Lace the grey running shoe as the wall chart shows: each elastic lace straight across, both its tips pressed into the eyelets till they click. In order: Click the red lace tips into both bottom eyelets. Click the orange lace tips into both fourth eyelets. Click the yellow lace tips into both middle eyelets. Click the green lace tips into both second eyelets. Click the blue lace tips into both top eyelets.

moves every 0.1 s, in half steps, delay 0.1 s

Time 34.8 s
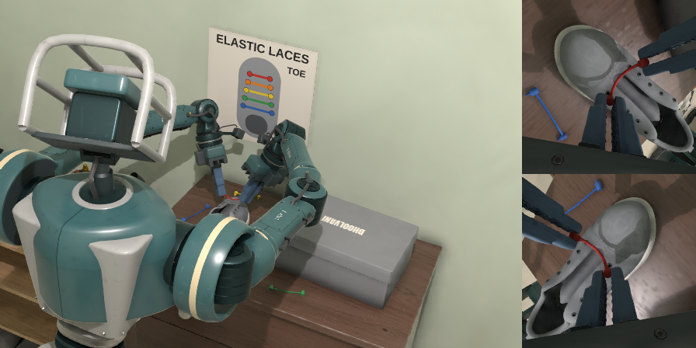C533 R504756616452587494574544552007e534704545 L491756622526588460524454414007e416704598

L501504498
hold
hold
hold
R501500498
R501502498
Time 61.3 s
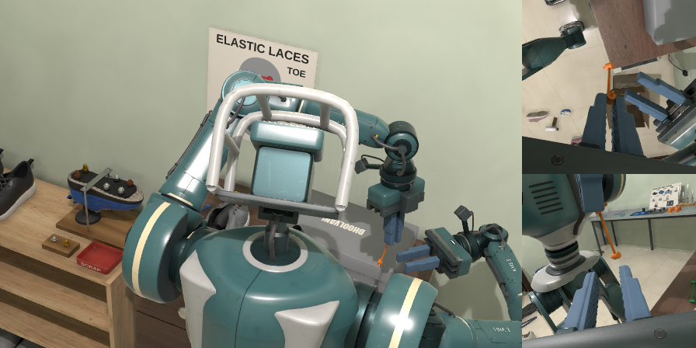C533 R588727528407505465465500594023e638721473 L579711526509599489581500558007e501642537

hold
hold
hold
hold
hold
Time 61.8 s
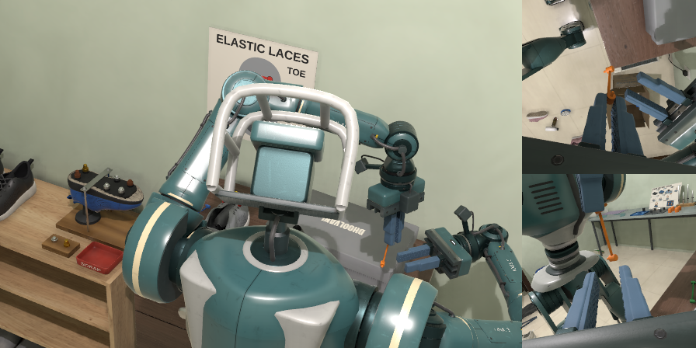C533 R588727528407505465465500594023e638721473 L579711526509599489581500558007e501642537

hold
hold
hold
hold
hold
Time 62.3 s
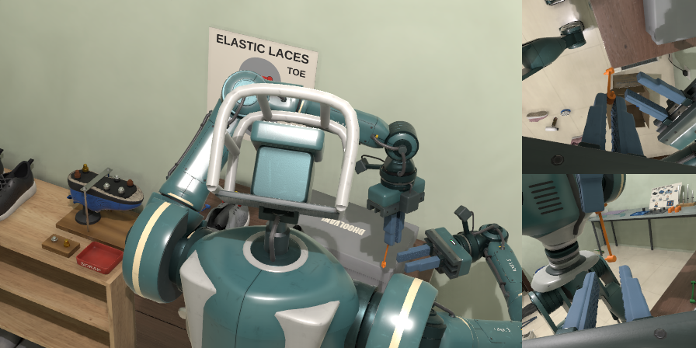C533 R588727528407505465465500594023e638721473 L579711526509599489581500558007e501642537

L499498502
L498496508500502500500
L493492519502506501500
L489490532502510501500
L483490549503514503500
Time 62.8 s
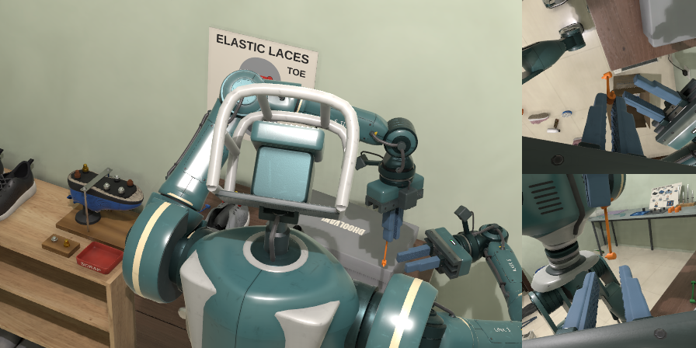C533 R588727528407505465465500594023e638721473 L578709529508599489583499555007e500643539

L479490563505518503500
L474494576505522503500
L471498585505524503500
L470508589506524502500
L469516587508526502500
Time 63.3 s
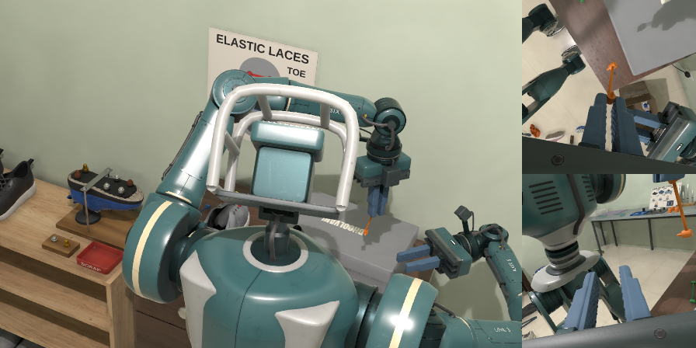C533 R588727528407505465465500594023e638721473 L571708549504600493593499538007e495647546

L469526585508526502500
L470532583508524502500
L471542577506522502500
L476546568506520502500
L483550557506516502500
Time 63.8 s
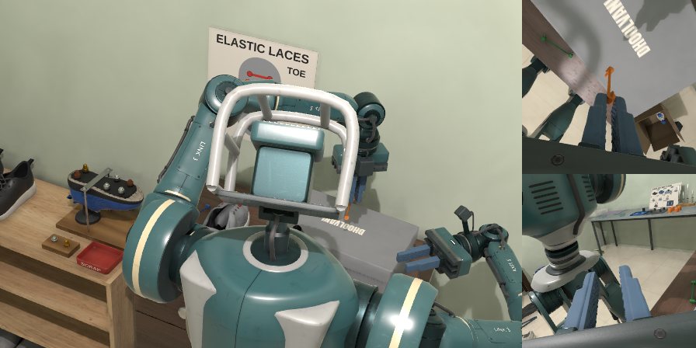C533 R588727528407505465465500594023e638721473 L563718570501600498599499517007e491654553

L488550544504512501500
L495546528502508501500
L500540516502504501500
L509532506
L518526501
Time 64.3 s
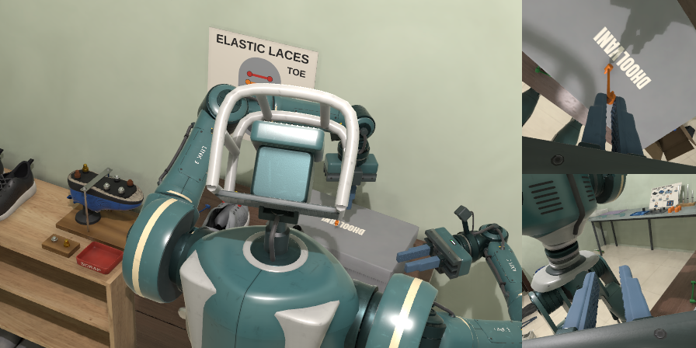C533 R588727528407505465465500594023e638721473 L563729577500600500599500510007e492661557

L526522497
L530522496
L532522496
L533526499
L533530499
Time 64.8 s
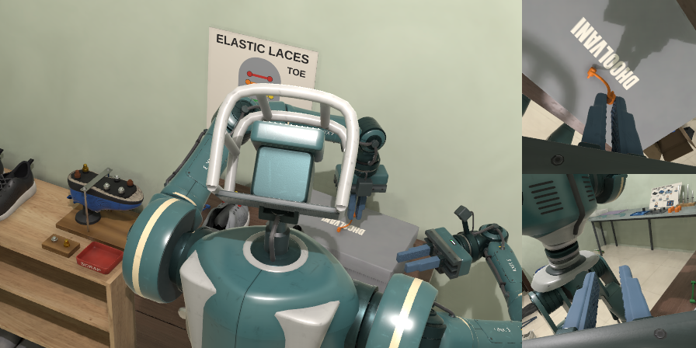C533 R588727528407505465465500594023e638721473 L570735577500600500599500510007e500666556

L532534498
L527532499
L523528500
L521524499
L518520496
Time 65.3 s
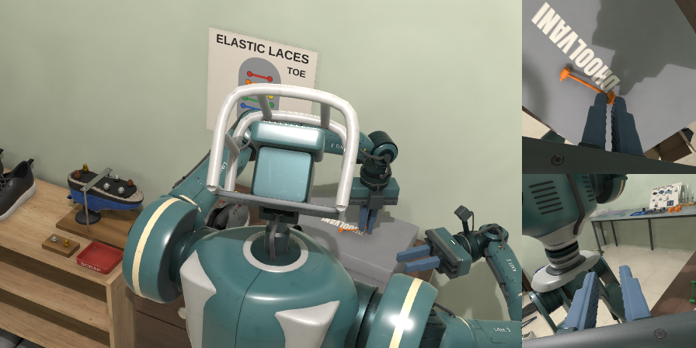C533 R588727528407505465465500594023e638721473 L577743576500600500599500510007e507673554

L513514497
L510508501
L506504502
L502504501501500498510
hold
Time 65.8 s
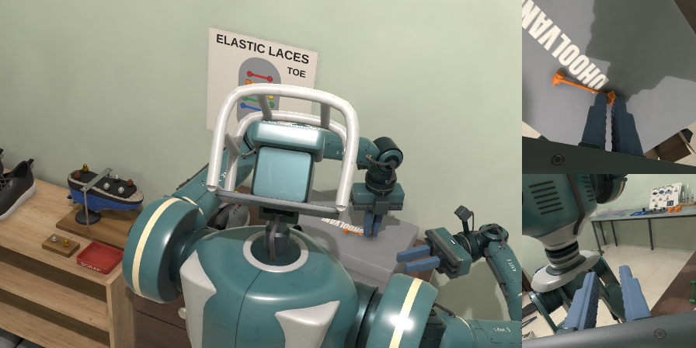C533 R588727528407505465465500594023e638721473 L580745576501600500599499510010e510675553

hold
hold
hold
hold
hold
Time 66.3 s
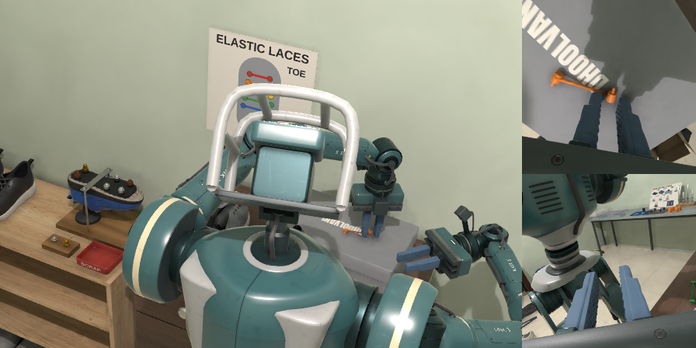C533 R588727528407505465465500594023e638721473 L579745576501600500599499510017e509675553

L500498500
L500494500
L500486500
L500478500
L500466500
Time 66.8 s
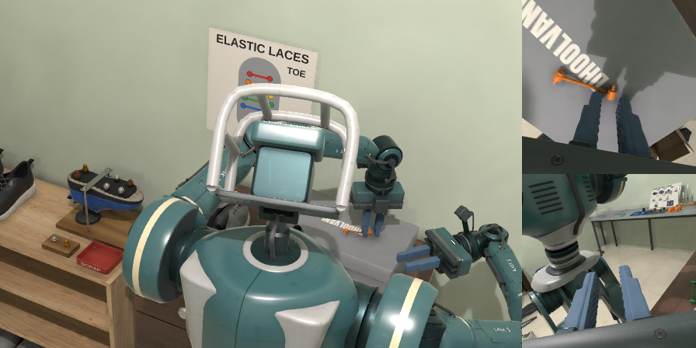C533 R588727528407505465465500594023e638721473 L579743576501600500599499510017e509674553

L500456500500500500506
L500456500
L502462501
L499476502
L500488500
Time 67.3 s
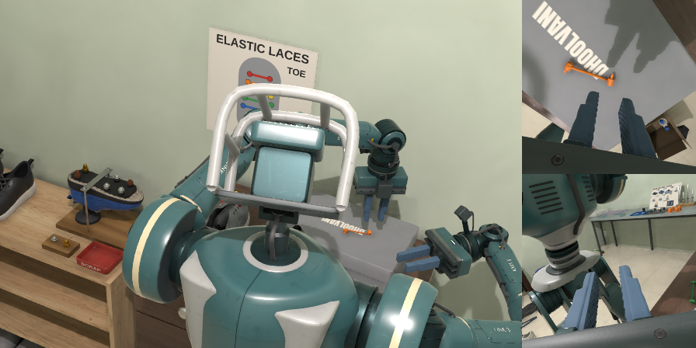C533 R588727528407505465465500594023e638721473 L580733576501600500599499510023e509669552

L500494500
hold
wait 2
B500501498
B499505492
B498511482
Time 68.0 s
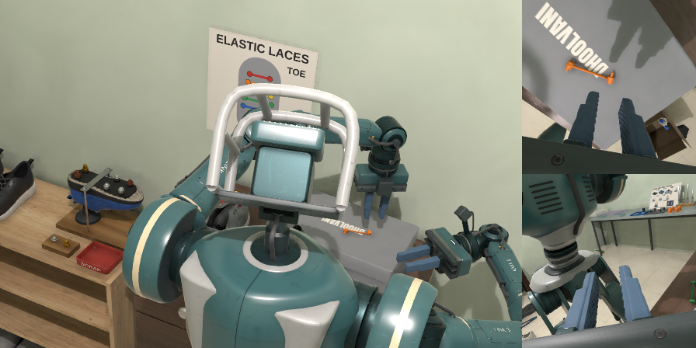C533 R588727528406505465465500594023e638721472 L580732576501600500600499510023e509669552

B497516472
B496521463
B495526455
B495530447
B494533442
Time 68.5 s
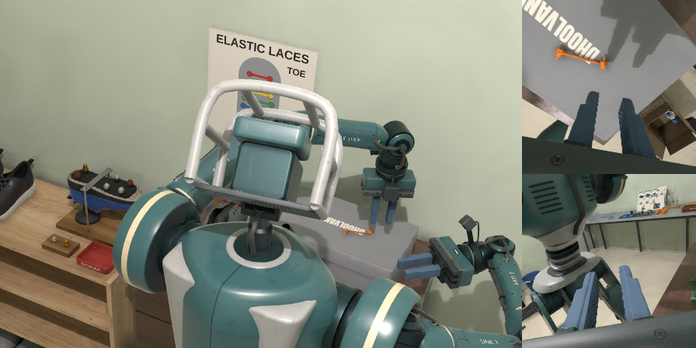C533 R586727521403505477477500597023e627721457 L584732569501600500600499497023e511669555

B494535438
B494537435
B494538433
B494538433
B494537434
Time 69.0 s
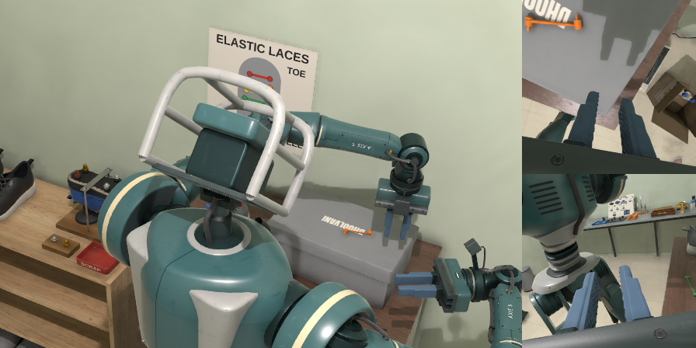C533 R581727508400505501501500600023e605721436 L590732556501600500597499474023e516669559

B495535437
B495533442
B495530447
B495526454
B496521462
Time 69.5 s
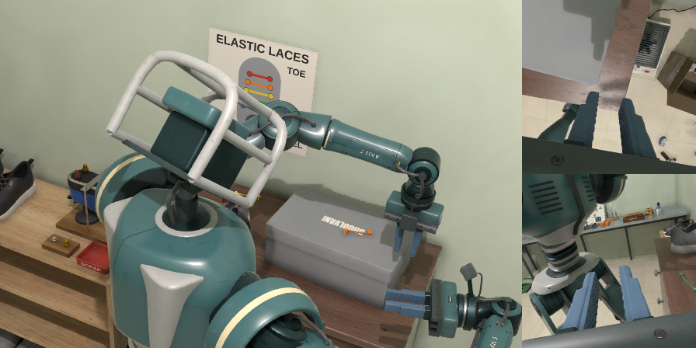C533 R573727498403505522522500598023e583721423 L593732543501600499589499454023e521669562

B497516472
B498511481
B499505490
hold
hold
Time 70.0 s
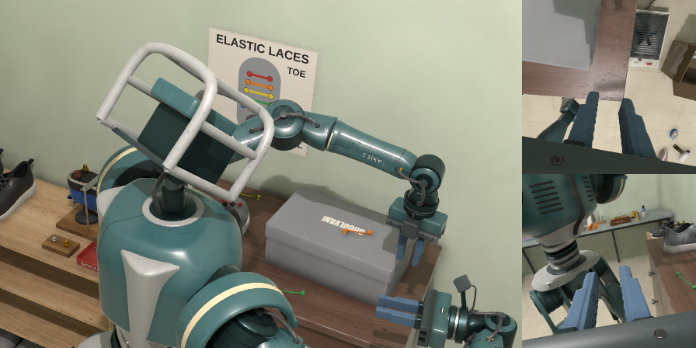C533 R570727495405505530530500595023e576721420 L593732538501600499585499447023e522669562

hold
hold
R499494504 L498500501
R500488508 L497500505
R498470522500504500500 L492500514500498500500
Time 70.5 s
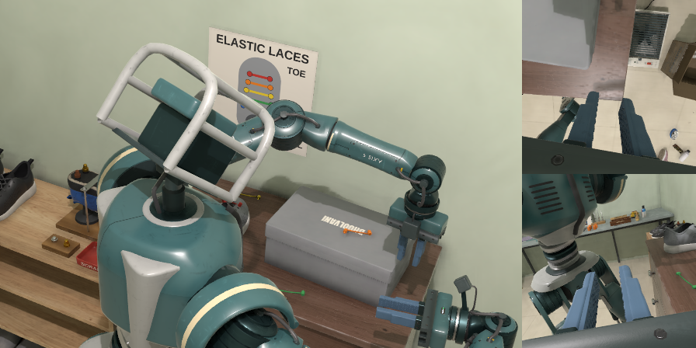C533 R571727495405505529530500596023e576721421 L593732538501600499585499447023e522669563

R497454536500510500500 L485500525500496500500
R495436550500522500500 L477500533500494500500
R494426562500536500500 L473500540500494500500
R493424566500554500500 L470502544500494500500
R493428566500568500500 L470500544500494500500
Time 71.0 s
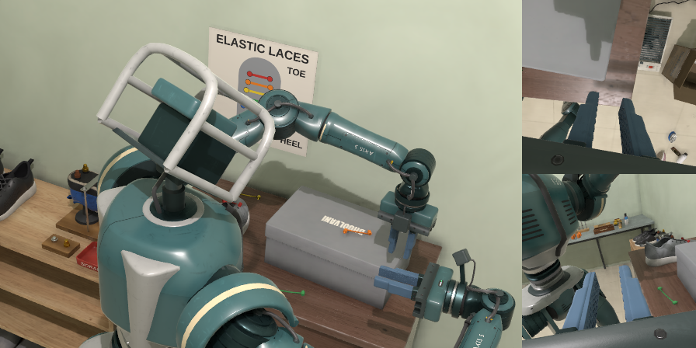C533 R569712508412505548548500588023e577717417 L588732546501600499587499451023e517665572

R496436563500576500500e478472420 L471500540500494500500
R499444560500580500500e478464428 L473500538500494500500
R500452556500574500500e483460446 L476502537499494502500
R499458551500566500500e493452465 L479500534
R499462543502554501500 L482502530500496500500
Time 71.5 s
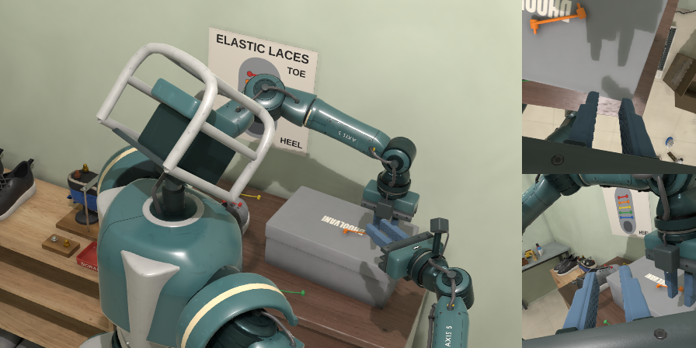C533 R567697524459506591591500541023e573707402 L581733556501600499590499455023e510663581

R498470531502536501500 L486500523
R498480522502522501500 L490500516500498500500
R501486519500516500500 L491500512500498500500
R496486522500514500500 L490500514
R494484521500514500500 L490500514500498500500
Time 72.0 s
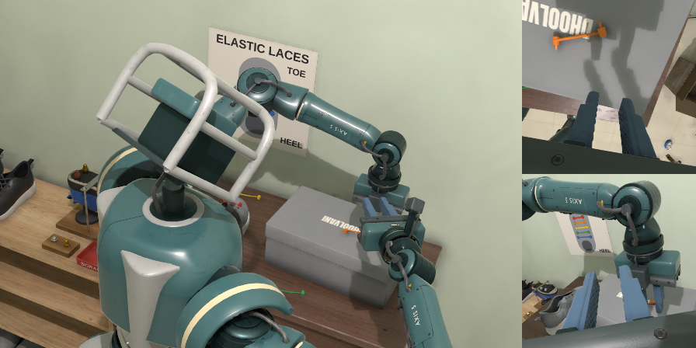C533 R567691532485505599599501515023e575690403 L577733561501600499590499457023e507662585

R495484519500514500500 L490500514
R500484516500516500500 L490500516500498500500
R501472527500518500500 L477502533500494500500
R501458544498518499500 L463504554499490502500
R501456542498514499500 L458502563500490500500
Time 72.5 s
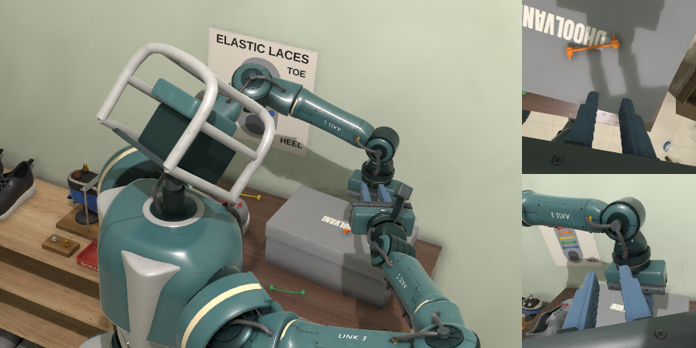C533 R566685538499504600600501501023e570659413 L573733568501600499592499461023e501661590

R502464525 L462500558500492500500
R500476508 L473500540
R499488502 L486500523501498502500
L495500511
L499500504500498500500
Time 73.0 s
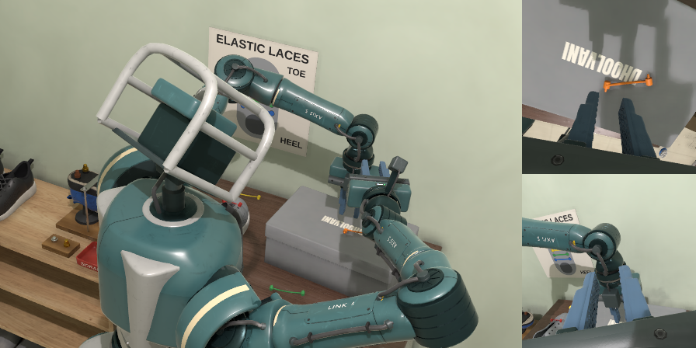C533 R566678543504505600600501496023e567652417 L566733579501600500594499465023e495661596

hold
hold
L501502498500500500497
L501508498
L499518498
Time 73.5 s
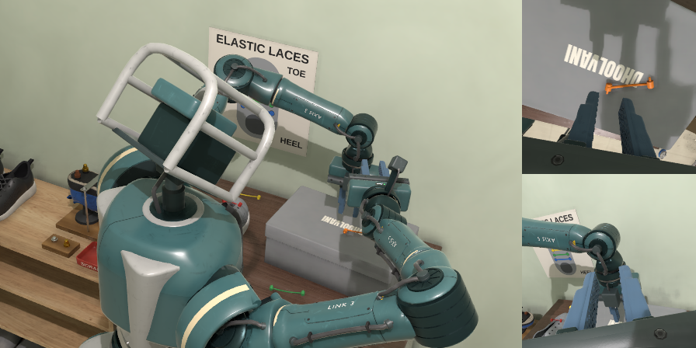C533 R566678543504505600600501496023e567652417 L566733579501600499594499466020e494661596

L499528498e507504498
L499536496e509508498
L498540493e509520505
L497536495500498500503e506526510
L499528498e504524509
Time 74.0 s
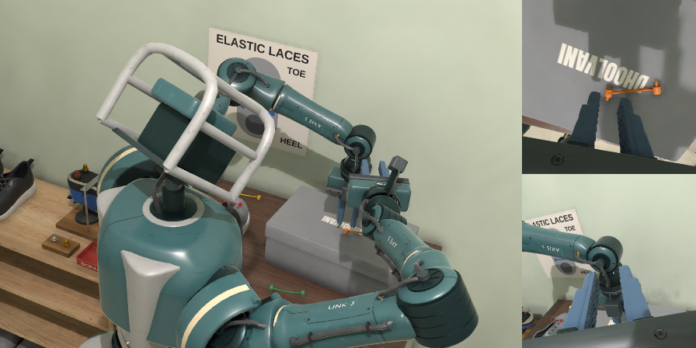C533 R566678543504505600600501496023e567652417 L565742578500600499594499466020e496665597

R500498500 L500520500e502516507
L500514500500500500497
hold
hold
L500502500500500500497
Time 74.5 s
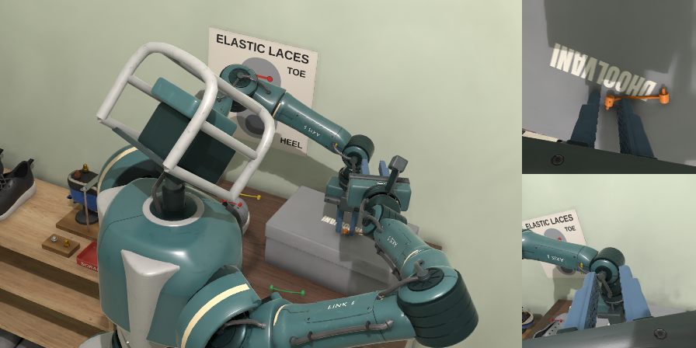C533 R566678543504505600600501496023e567652417 L565746578501600499594499467020e497667598

hold
L499502502500500500497
hold
L499500502500500500497
L500500500
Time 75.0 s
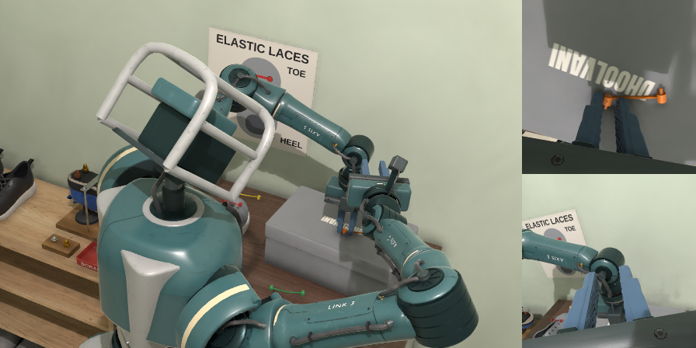C533 R566678543504505600600501496023e567652417 L565746578501600499594499467012e497667598

L500500500500500500497
hold
L500500500500500500497
hold
hold
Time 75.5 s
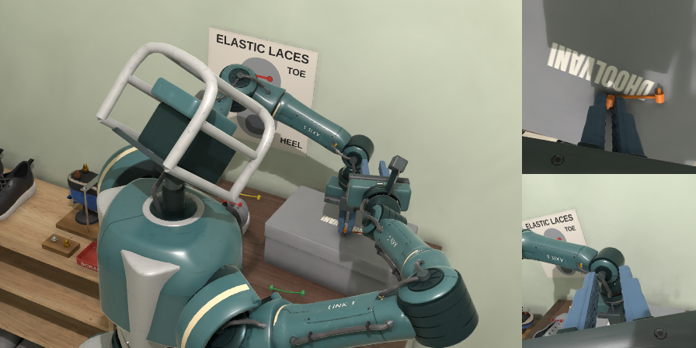C533 R566678543504505600600501496023e567652417 L565746578501600499594499467008e497667598

hold
hold
L500498500
L502490501
L506480500
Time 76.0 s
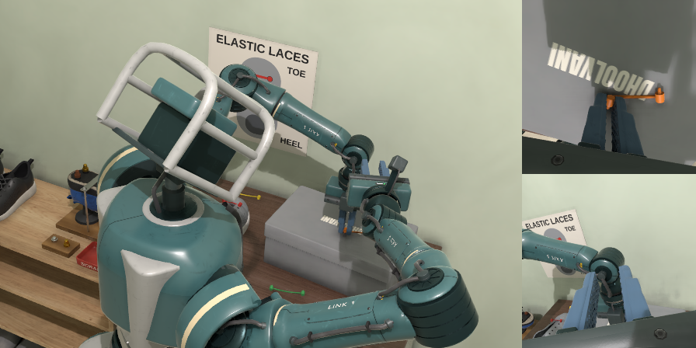C533 R566678543504505600600501496023e567652417 L565745578501600499594499467008e496667598

L513470499
L517464498
L523460498
L530460496
L534464497
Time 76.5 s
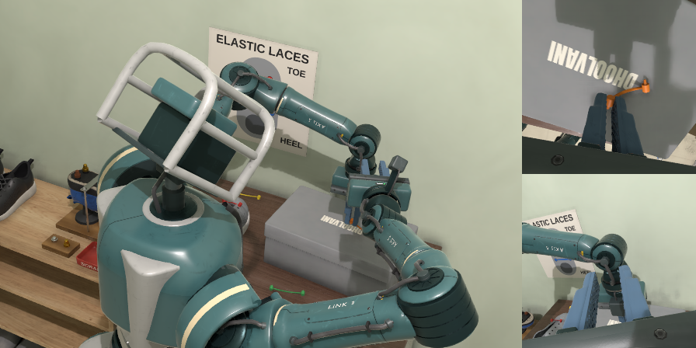C533 R566678543504505600600501496023e567652417 L569737577501600499594499467008e499665595

L535468499
L532468498500502500500
L526466497502506501500
L519460493502516501500
L509450488502528499500
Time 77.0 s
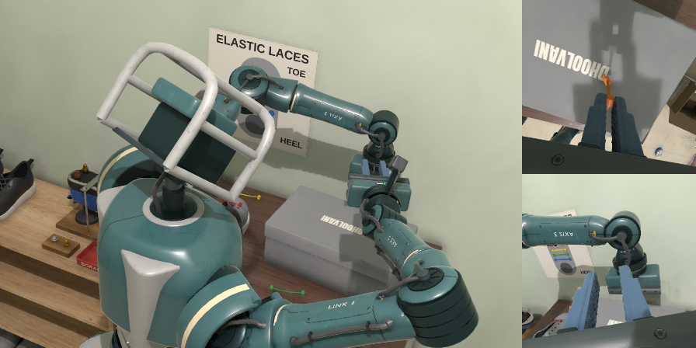C533 R566678543504505600600501496023e567652417 L578727577500600500593500464008e504664589

L500440484503542497500
L491430479503554497500
L486424474503566497500
L485422471503574497500
L485422471503576497500
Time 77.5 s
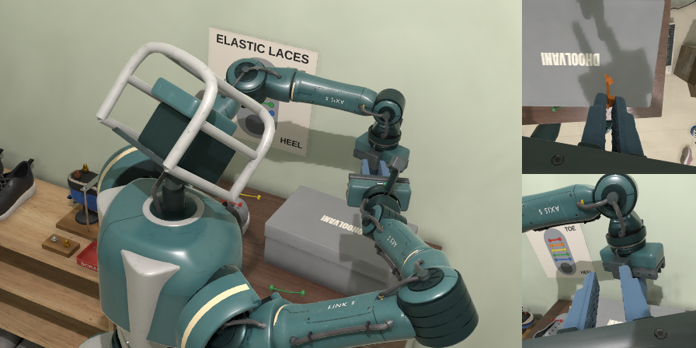C533 R566678543504505600600501496023e567652417 L576710571504600501567499425008e501657588

L485420471503578497500
L485420471501578496500e487472488
L485420469501578496500
L485418469500578494500
L485420469499578496500
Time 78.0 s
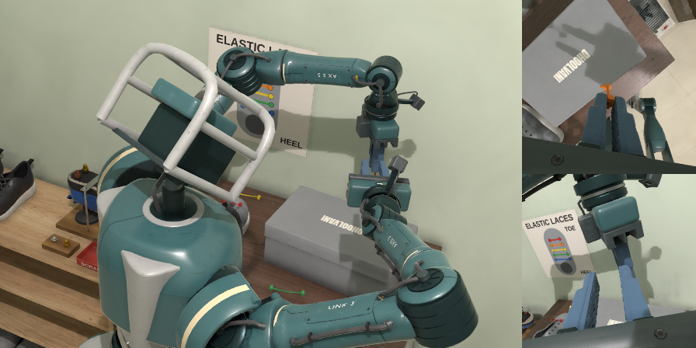C533 R566678543504505600600501496023e567652417 L572689563508600500502499400008e498651585

L487422472499578496500
L487422472499578496500
R501500498 L486426474499572496500
L486434476499562498500
L489450480499550498500
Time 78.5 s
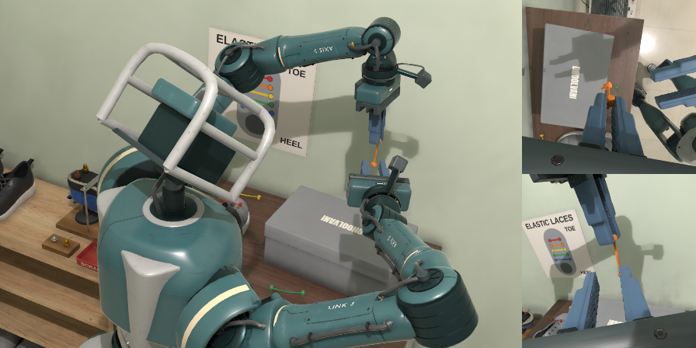C533 R566678543504505600600501496023e567652417 L569668556509599492438500421008e499647580

L493464486498538499500
L496478493498522499500
L498488493498510499500
L499496498500504500500
hold
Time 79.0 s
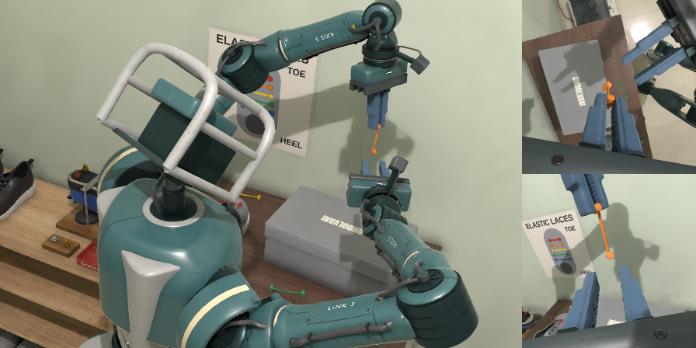C533 R566678543504505600600501496023e567652417 L567661552508599489421499439008e500645577

hold
hold
hold
hold
hold
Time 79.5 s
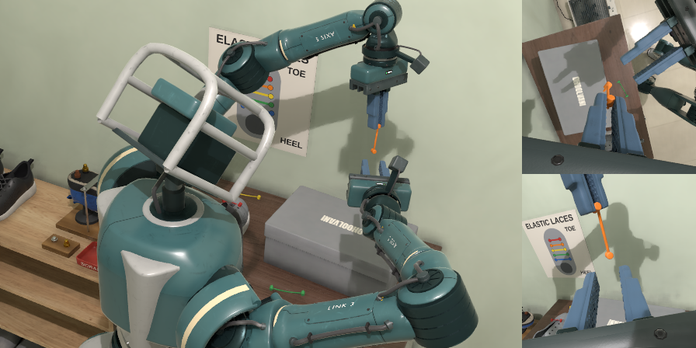C533 R566678543504505600600501496023e567652417 L567661553508599489421499439008e500645577

hold
hold
hold
hold
hold
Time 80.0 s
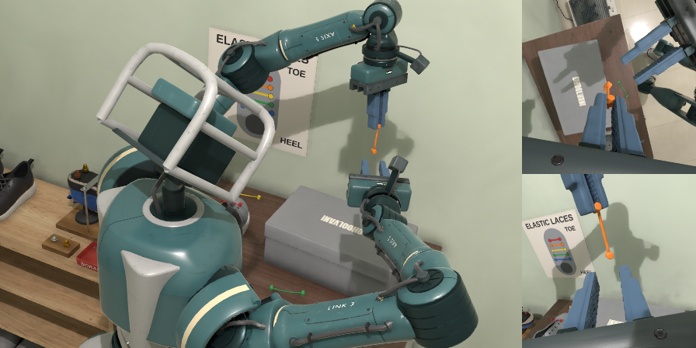C533 R566678543504505600600501496023e567652417 L567661553508599489421499439008e500645577

hold
hold
hold
hold
hold
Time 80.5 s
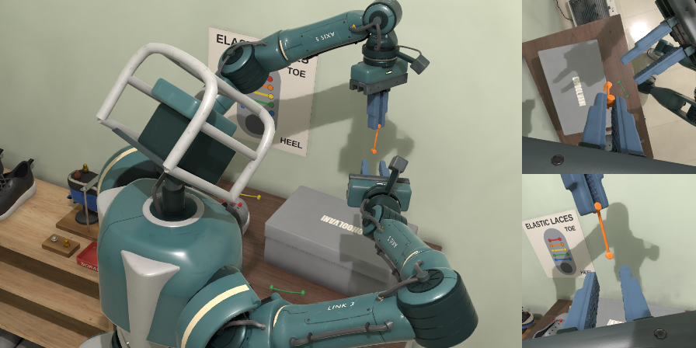C533 R566678543504505600600501496023e567652417 L567661553508599489421499439008e500645577

hold
hold
hold
hold
hold
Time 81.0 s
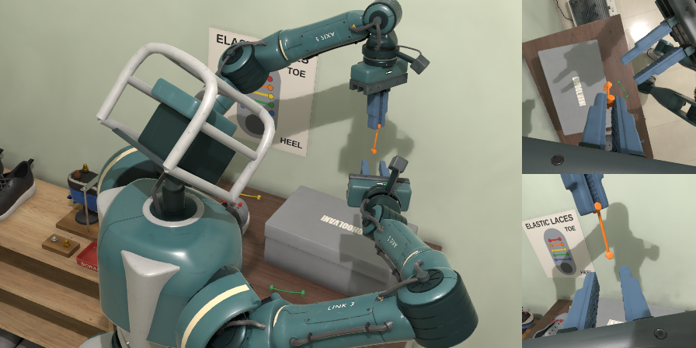C533 R566678543504505600600501496023e567652417 L567661553508599489421499439008e500645577

R499500502500498500496
R500500506500494500500
R501498513500484500500
R502498517500476500500
R507498520500472500500
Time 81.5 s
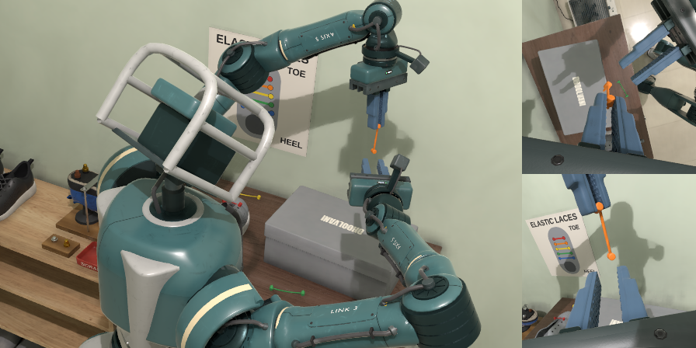C533 R566677545496505600600501504019e573663417 L567661553508599489421500439008e500645577

R509500521500472500500e551638520
R509500519500478500503e534610530
R499496518502482499500e520572534
R497498518502488501497e511540528
R496500515e506518518
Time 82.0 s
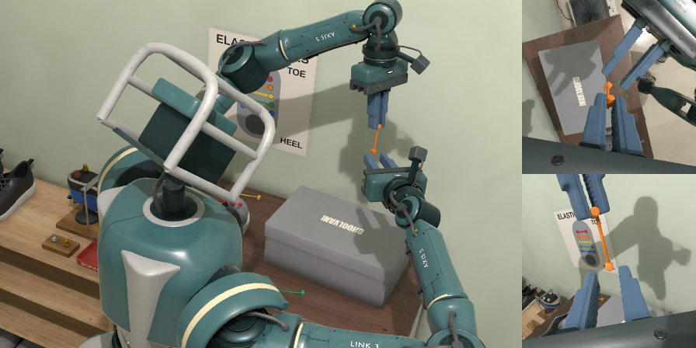C533 R567677550475505597597500525022e582687424 L567661553508599489421500439008e500645577

R497500510500498500500e503506513
R498498506e501498504
Re500496500
hold
R500500500500500500503
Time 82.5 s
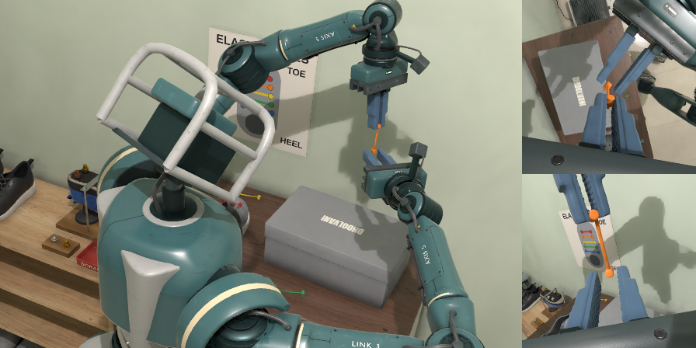C533 R567677552474505596597500526019e582688425 L567661553508599489421499439008e500645577

R500500500500500500497
R500500500500500500497
hold
R500500500500500500497
hold
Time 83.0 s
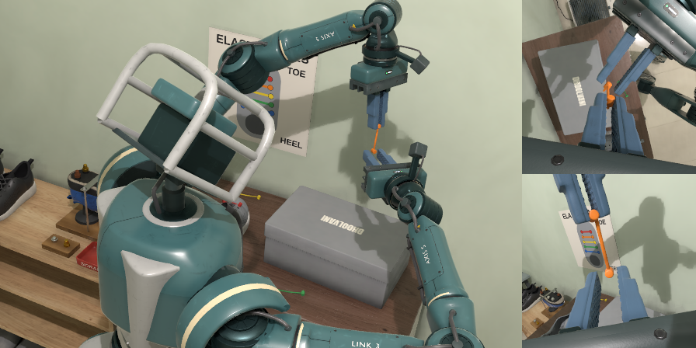C533 R567677552474505596597500526019e582688425 L567661553508599489421499439008e500645577

R500500500500500500497
hold
R500500500500500500497
hold
R500500500500500500497
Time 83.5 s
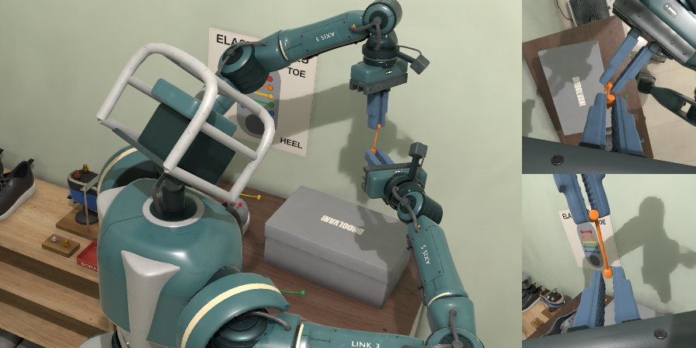C533 R567677552474505596597500526011e582688425 L567661553508599489421499439008e500645577

hold
hold
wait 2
B499501504
B496503517
B492506534
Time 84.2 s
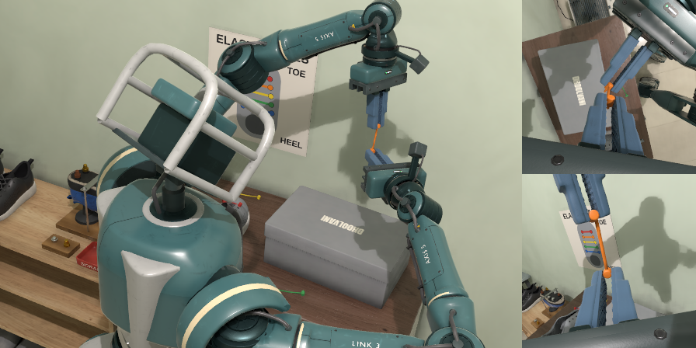C533 R565677554472505596596500528008e582688428 L565661554508599489422499438008e498645577

B488509550
B485512561
B484513566
B484512565
B486511559
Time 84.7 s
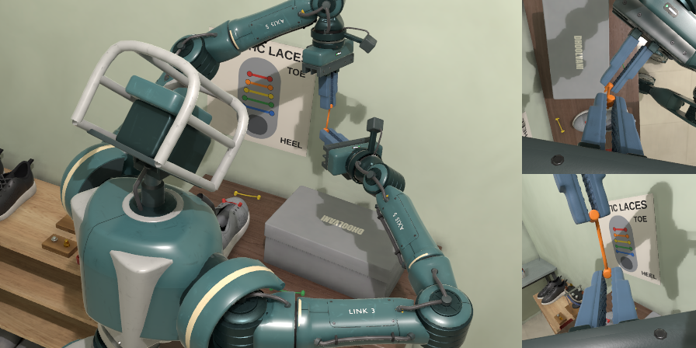C533 R538677574452505588588500548008e582688455 L538661575510599491437499422008e468645583

B488509548
B492506531
B497502515
B499502512
R504502499 B499506524
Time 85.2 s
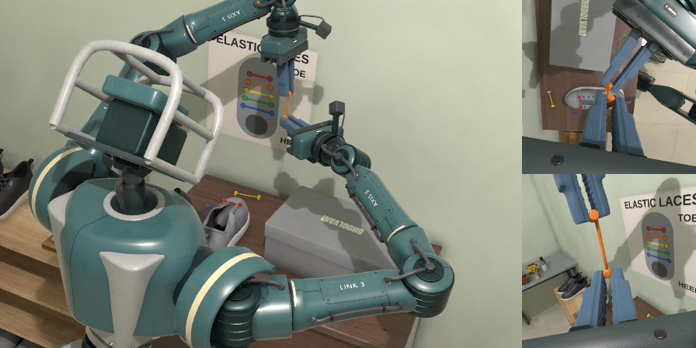C533 R523677582443505582582500557008e580688468 L524661582511599492446500416008e452645583

B497512542
B495516556
B494519565
B494519567
B495517562
